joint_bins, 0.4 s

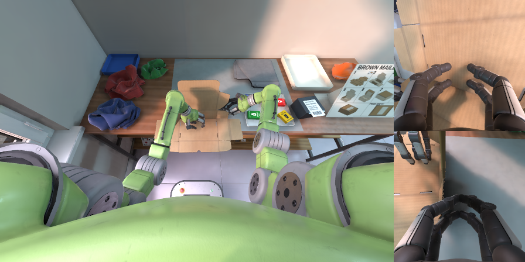R joints 19 10 50 24 84 -114 20, 580 -178 39, 13 72 -68, 99 -8 10, 0, tips 18 -4 145, 18 4 146, -18 5 146, -18 -4 145. L joints -14 -6 39 72 66 -122 -28, 481 -9 26, 1 -42 -91, -1 91 -42, 29, tips 18 21 146, 18 -23 147, -18 -23 147, -18 23 147. Torso joints 704. Base. Head 0 64. Camera 93 -2 730, 44 0 -90, 0 -100 0

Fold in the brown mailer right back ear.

129 104 148 136 133 118 136 0 128 128 128 128 128 128 128 128 128 128 128 128 128 128 128 128 128 128 128 78 128 128 128 128 128 128 128 128 128 128 128 128 128 128 128 128 128 128
